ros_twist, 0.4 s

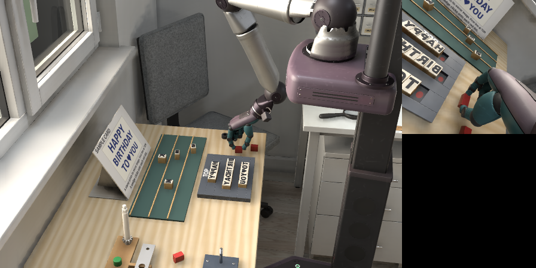R 326 -151 24, 0 0 -100, 99 17 0, 9, tips 15 30 124, 16 65 125, 7 44 64, -10 41 57, -22 41 52. Base. Camera 11 1352 986, 25 -82 -51, -96 -29 0

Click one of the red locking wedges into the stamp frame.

twist: {linear: {x: 0.007, y: 0.049, z: 0.063}, angular: {x: 0.00, y: 0.00, z: -0.05}}
gripper: {position: 0.000}
thumb: {thumb_x: 0.000, thumb_y: 0.000, thumb_z: 0.000}
index: {index_x: 0.000, index_y: 0.000, index_z: 0.000}
middle: {middle_x: 0.000, middle_y: 0.003, middle_z: -0.001}
ring: {ring_x: 0.000, ring_y: 0.002, ring_z: -0.003}
little: {little_x: -0.001, little_y: 0.002, little_z: -0.002}
cmd_vel: {linear: {x: 0.000, y: 0.000}, angular: {z: 0.000}}
